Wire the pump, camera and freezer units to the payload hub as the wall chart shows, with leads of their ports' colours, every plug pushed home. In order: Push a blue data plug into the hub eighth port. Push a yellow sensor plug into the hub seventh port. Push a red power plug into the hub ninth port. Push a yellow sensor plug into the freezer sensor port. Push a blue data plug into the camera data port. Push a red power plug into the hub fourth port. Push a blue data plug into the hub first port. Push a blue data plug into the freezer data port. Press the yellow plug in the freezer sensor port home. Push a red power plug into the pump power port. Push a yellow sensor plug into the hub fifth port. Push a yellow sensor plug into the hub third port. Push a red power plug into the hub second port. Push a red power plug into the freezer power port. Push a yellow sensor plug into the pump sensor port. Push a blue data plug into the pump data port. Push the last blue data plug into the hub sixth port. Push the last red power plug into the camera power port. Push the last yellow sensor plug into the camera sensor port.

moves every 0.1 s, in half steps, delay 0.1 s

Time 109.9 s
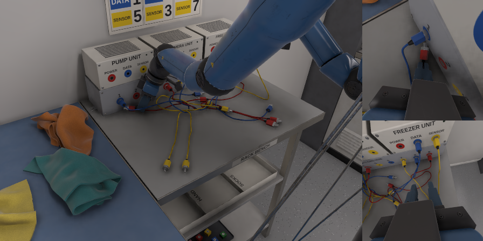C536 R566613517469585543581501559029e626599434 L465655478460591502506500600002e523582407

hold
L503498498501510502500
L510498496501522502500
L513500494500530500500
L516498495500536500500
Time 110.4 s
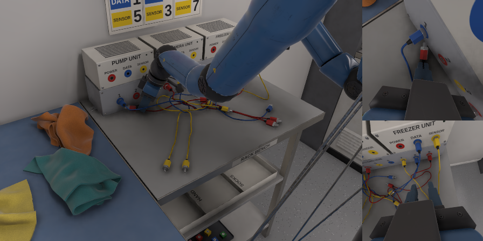C536 R566613517469585542581501559029e626599434 L467655477459591507517500599002e525584404

L516498495501538502500
L517500497501538502500
L515500498500536500500
L512500500500532500500
L509500499500526500500
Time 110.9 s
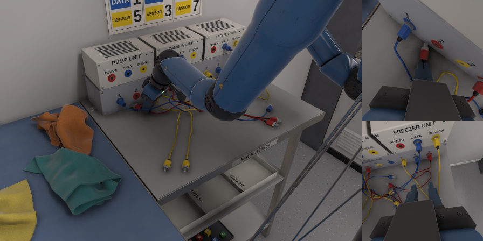C536 R566613517468585543581501559029e626599434 L471655476464591521550500587002e529590395

L509500499500522500500
L507500500500518500500
L506502499500512500527
hold
hold
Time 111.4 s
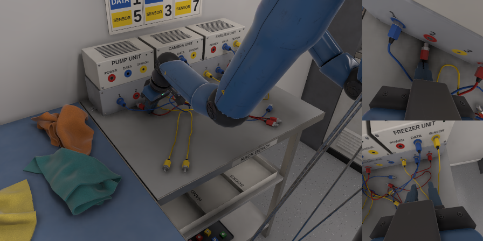C536 R566613517469585543581501559029e626599434 L473655476468591527564500577002e530592391

hold
hold
hold
hold
hold
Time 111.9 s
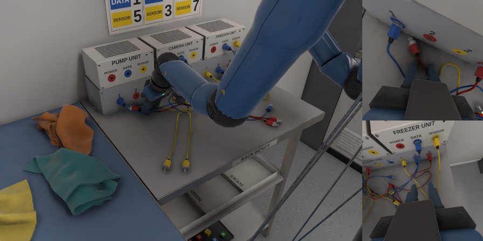C536 R566613517469585543581501559029e626599434 L473655476468591527564500577029e530592391

L497498499501492502497
L494498501502482503500
L492498502502474503500
L492498502503470505500
L494498501503466505500
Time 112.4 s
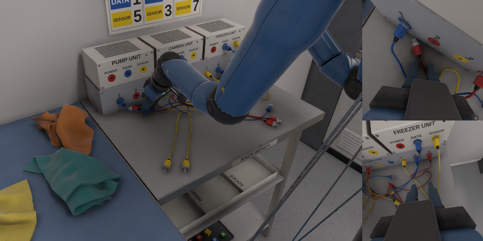C536 R566613517469585543581501559029e626599434 L471655477462590523551500586026e530591393

L494498501503466505500
L492498502502470503500
L493500500500472504500
L494498501500476504500
L496498500501480502500
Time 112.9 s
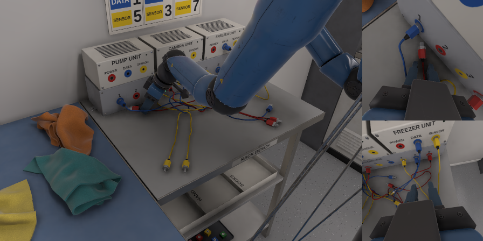C536 R566613517469585543581501559029e626599434 L469655477453587512524500597026e529589398

L496498500501486502500
L498500501499490503500
L500500500
L500498500500498500500
hold
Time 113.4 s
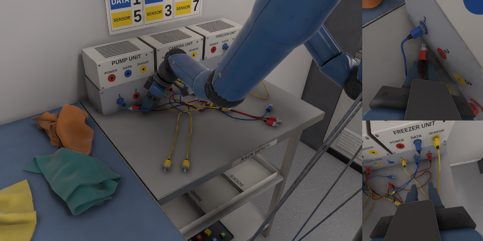C536 R566613517469585543581501559029e626599434 L468655478450587507514500599026e529586402

hold
L493500500502498503497
L485500502501496506500
L478500502500496504500
L477500500
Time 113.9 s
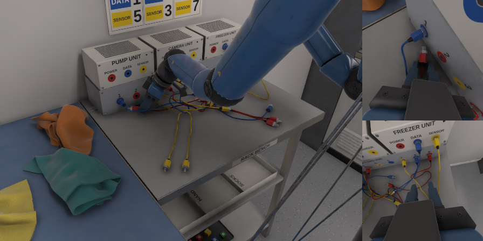C536 R566613517469585543581501559029e626599434 L467655478448585506512500599026e528586403

L478500499
L482498502
L488500500
L493500500
L496500500
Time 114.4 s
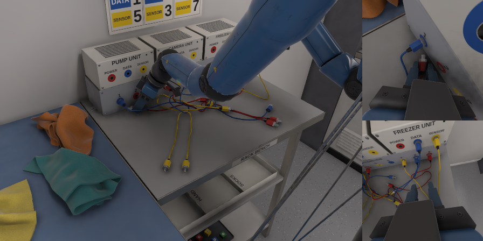C536 R566613517469585543581501559029e626599434 L461655478448585506511500599023e525584405

hold
hold
L500498500500500500477
hold
hold
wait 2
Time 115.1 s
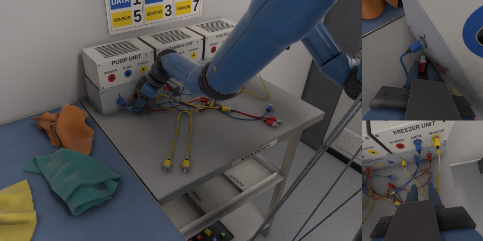C536 R566613517469585543581501559029e626599434 L461655478448585506511500599020e525583405

hold
hold
hold
L507482489
L516462476
L523448469500510500500
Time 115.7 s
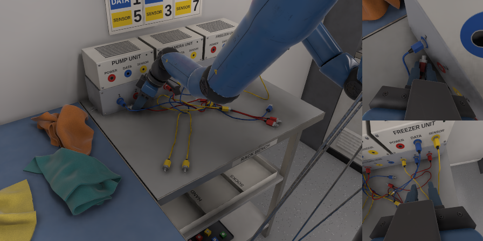C536 R566613517469585542581501559029e626599434 L462652476448585506511500599018e526585403

L521440466498524501500
L510438466498538501500
L493440469500550500500
L471440471500558500500
L457438472501562502500
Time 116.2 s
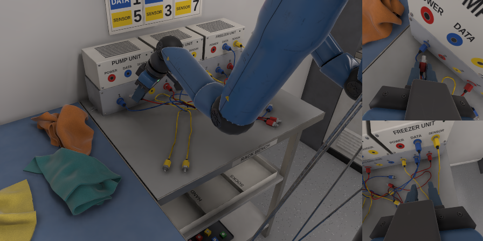C536 R566613517468585542581501559029e626599434 L464636468453585523543500590018e532594387

L455442476501558502500
L456452482500550500500
L462464495500536500500
L468476506498524501500
L476488515499512503500
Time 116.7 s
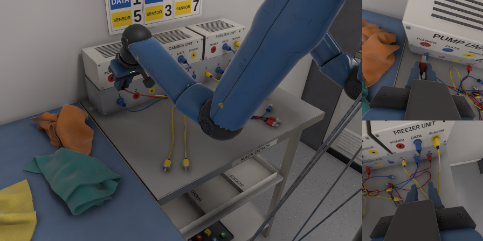C536 R566613517468585543581501559029e626599434 L452623464467585542579499562018e525594382

L484496517
L492498510500500500500
hold
hold
hold
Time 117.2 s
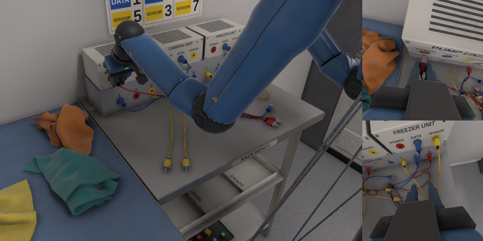C536 R566613517469585543581501559029e626599434 L449622466468585543581500559018e522592385

hold
L497500507495500496500
L495500510489502493500
L492500510
L492500510
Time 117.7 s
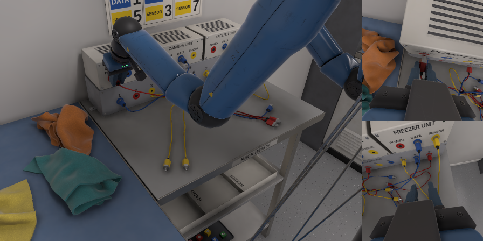C536 R566613517469585543581501559029e626599434 L449622468471587539581500559018e519590388

L491498512
L485496518
L481496523504500502500
L479494527
L481494526
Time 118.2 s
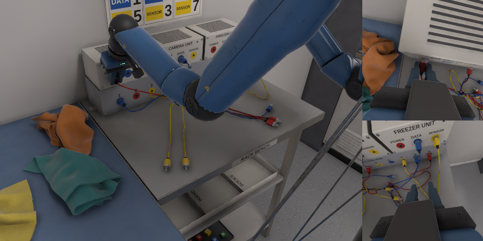C536 R566613516468585543581501559029e626599434 L447622470472588538581500559018e516588391

hold
L492496510
L498498501504500502500
L500498500
hold
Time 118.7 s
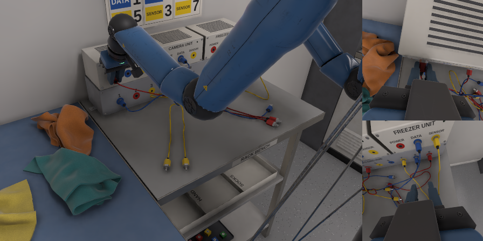C536 R566613517469585543581501559029e626599434 L446622470473588538581500559018e516588391

hold
hold
L499500503501500502511
hold
hold
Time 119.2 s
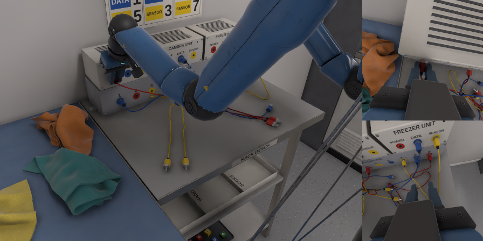C536 R566613517469585543581501559029e626599434 L447622470472588538581500559018e516588391

hold
hold
hold
L502496496
L515480482
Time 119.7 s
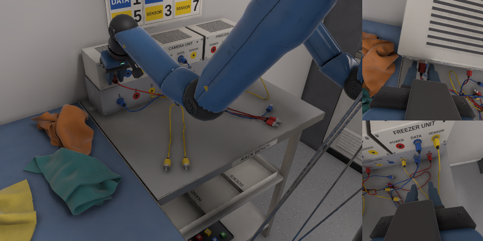C536 R566613517469585543581501559029e626599434 L446622471472588539581500559029e516588391

L526464463
L537462449499508498500
L541468444499518498497
L542482446497524499500
L542494450496530498500
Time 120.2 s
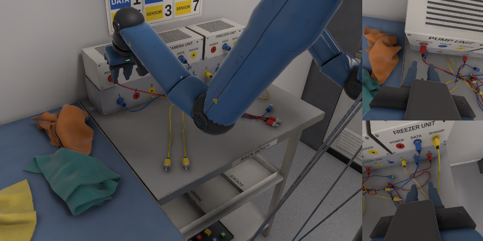C536 R566613517468585543581501559029e626599434 L455614459475588541586500551028e521592384

L553502465495540496500
L570508485495548496500
L586510513494554499500
L595512536493558500500
L600512549493558500500
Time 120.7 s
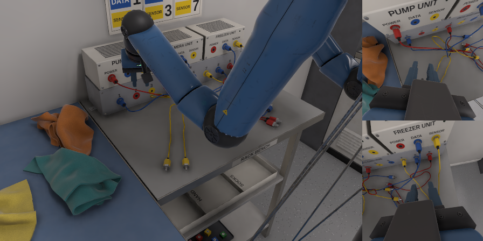C536 R566613517469585543581501559029e626599434 L474615455495590543599501511026e527596378

L600512551494556499500
L598512552494556499500
L595510552496556500500
L597512551494556501500
L597512551495556503500
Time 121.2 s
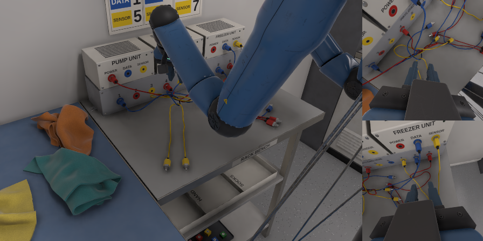C536 R566613517469585543581501559029e626599434 L501619470516593534590500457026e530594385

L594512550497554502500
L588514547497552502500
L571522536497548502500
L552534527498544504500
L526552519499540503500
